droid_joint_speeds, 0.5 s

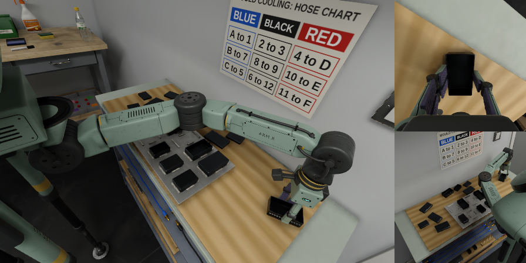R joints 13 97 84 64 -94 -98 -17, 678 -454 887, 0 0 -100, -87 -49 0, 52. Torso joints 612. Base. Camera 280 -469 1392, 51 57 -65, 78 -62 7

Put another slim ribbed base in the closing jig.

[-0.03, 0.10, -0.01, 0.03, -0.07, -0.05, -0.06, 0.64, 0.003, 0.000, 0.000, 0.000]
